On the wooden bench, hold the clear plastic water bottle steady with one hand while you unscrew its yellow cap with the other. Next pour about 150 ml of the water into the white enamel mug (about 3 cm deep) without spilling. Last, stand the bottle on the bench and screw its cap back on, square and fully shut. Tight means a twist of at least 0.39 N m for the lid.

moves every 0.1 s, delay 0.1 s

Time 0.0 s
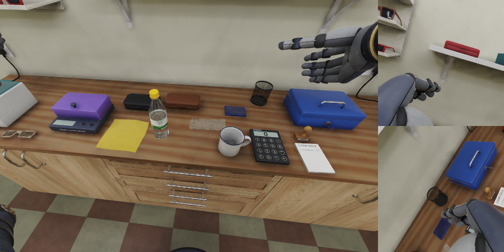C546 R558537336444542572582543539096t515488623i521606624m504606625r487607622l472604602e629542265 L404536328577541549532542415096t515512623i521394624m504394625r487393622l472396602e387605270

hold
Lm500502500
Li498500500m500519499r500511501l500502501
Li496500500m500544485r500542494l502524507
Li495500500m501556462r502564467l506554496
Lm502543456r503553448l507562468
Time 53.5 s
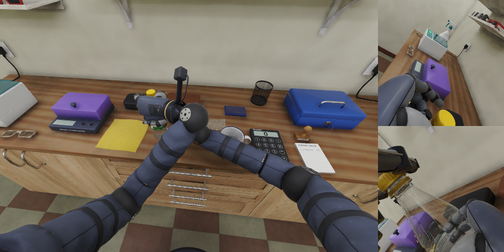C546 R459608362401515495493491599011t518523622i517554622m505543623r488550619l471561610e572602293 L468580361481531593598500520028t515483624i515423625m506456574r490459566l479461560e455621288

L501500505
Rt501539486i500481492 L500500506i500505500
L499500505t500497500i500505500
L499500504t500497500i500505500
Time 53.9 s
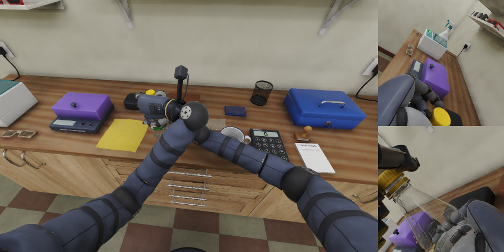C546 R459608362401515495493492599011t518522622i520555623m504543623r488550619l472561609e572602293 L468580363481531593598500520022t515479624i515428625m506456574r490459566l479461560e455620289

L499500504i500505500
L499500504t500497500i500505500
L499500503t500497500i500505500
L499500503t500497500i500505500
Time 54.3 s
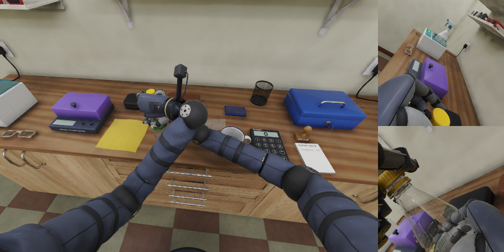C546 R459608362401515494493493600011t518523622i519554622m504543623r488550619l472560609e572601294 L468580364481531593598500520016t515476624i515433626m507457572r490459566l479461560e455620289

L499500504t500497500i501506500
Lt500496500i501506500
Li501506500
Lt500493498i501509497r500500499
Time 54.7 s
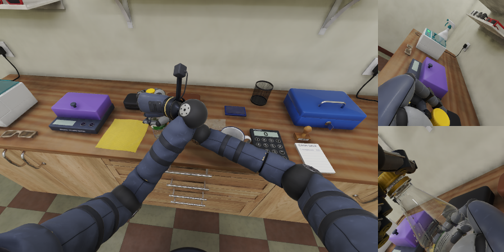C546 R459608363401515494493493600011t519523622i519554622m504543623r488550619l472560609e573601294 L467580365481531593598500520010t515473624i516439626m507457572r490459566l479461560e455620289

L499500502500501500500t503474491i505527488m500500499r500500497l500499498
L499500502500507500500t506458479i509540474m500500497l501500497
L500500502500515500500t506454475i510542471m500500497r500500497
Rt499539486i500481492 L499500501500523500500t505454474m500500498r500500497l501500497
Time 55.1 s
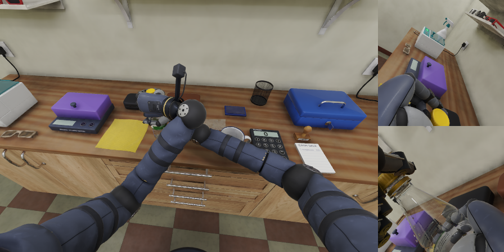C546 R459608362401515494493493600011t519523622i519554622m504543623r488550619l472560609e573601294 L467581365485531594599500516005t516470623i516445624m507456569r490459564l479461558e454620288

L500499500500528500500t503461481i507531481m500499498r500500497e464510485
L500499500500530500500t501469487i505525487r500500497l500500498e456507487
L500499501500531500500t502466485i506527485m500501499r500500497l500500498e449502489
L500499501500531500500t503462481i507531481l500500498
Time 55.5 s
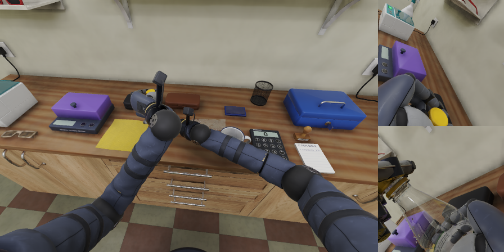C546 R460608362401515495494493600011t518522622i521554622m504543623r488550619l472560609e573601294 L469581366521531593598500478003t517468623i517447623m506453564r490460561l479461555e440625283

L501499501500531500500t504458477i508535477m500502499r500499497l500499498e448495486
L501499500500531500500t504457475i508536475l500499498
L500499500500531501500
L500499500500531501500t503458476i508535476r499499498l500499499e444477490
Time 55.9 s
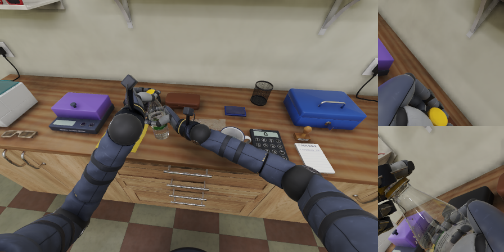C546 R460608362401515495493493600011t518522622i522554622m504543623r488550619l472561609e573601294 L471581365560531574578500437002t517467622i517448622m506453562r491459558l479460553e418623277

L501499500500531500500
L501499500499531500500
L500499500499530500500r500499499l500499499
L500499500500527500500
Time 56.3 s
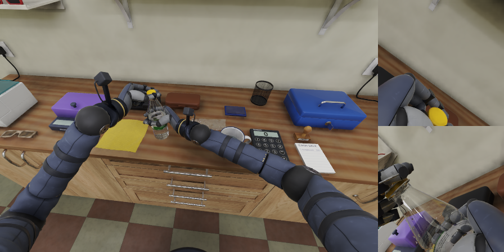C546 R460608362401514495494493600011t518522622i522554622m504543623r488550619l472561609e573602293 L472581364586531540542500409002t517467622i517448622m506453562r490458556l478459552e395611273

L500499500500525500500e470458506
L500499500499523500500e479463510
L499499501499523500500
L499499501500524500500
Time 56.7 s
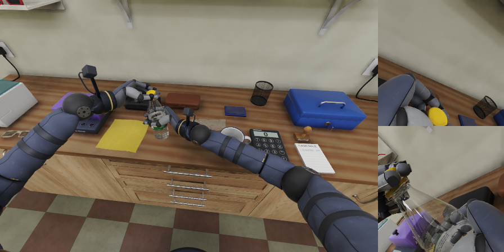C546 R460608362401514495494493600011t518523622i522554622m504543623r488550619l472561609e573602293 L473581362595531505506500400002t517467622i517448622m506453562r490457556l478458551e382595275

L500499500500527500500
Rt501539486l501497500 L501499500500530501500
L502499499500532501500t504458476i507534477
L502499499500532500500
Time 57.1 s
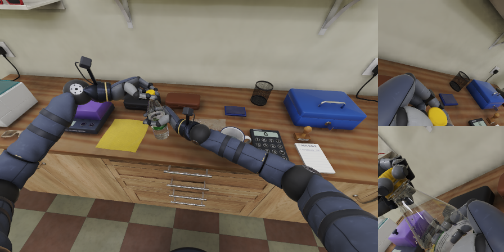C546 R459608362401515494493493600011t518523622i522554622m504543623r488550619l472561609e573602294 L472581361590531470468500405001t517467622i517448622m506453562r490457556l478458551e389596284

L501499499500530500500
L501498498500527501500
L501498498500525501500
L501498498499524501500
